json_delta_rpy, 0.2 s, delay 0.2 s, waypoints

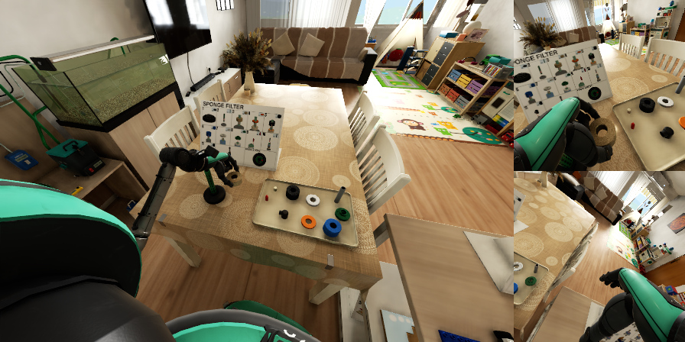R 444 -352 475, 0 0 -100, 100 0 0, 96, tips 15 -12 123, 21 106 124, 4 106 125, -13 107 122, -28 104 102. L 451 281 165, 8 -44 -89, -99 -13 -3, 32, tips 15 -15 124, 15 -78 125, 6 -45 63, -10 -42 56, -22 -42 51. Base. Head 23 42. Camera 102 32 613, 64 29 -71, 39 -92 -2

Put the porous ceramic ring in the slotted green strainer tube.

{"right": {"position": {"x": 0.1, "y": 0.5, "z": 0.5}, "rotation": {"roll": 0.1, "pitch": 0.1, "yaw": -0.1}}, "left": {"position": {"x": 1.4, "y": 87.9, "z": 29.7}, "rotation": {"roll": -0.1, "pitch": -0.1, "yaw": 8.7}, "grip": 0.18, "thumb": {"thumb_x": 0.2, "thumb_y": -13.7, "thumb_z": -2.0}, "index": {"index_x": 1.3, "index_y": 13.2, "index_z": -1.9}, "middle": {"middle_x": 0.0, "middle_y": 0.0, "middle_z": -0.1}, "ring": {"ring_x": 0.3, "ring_y": 0.2, "ring_z": 0.3}, "little": {"little_x": 0.5, "little_y": 0.4, "little_z": 0.2}}, "head": {"pan": -0.1, "tilt": 0.0}}
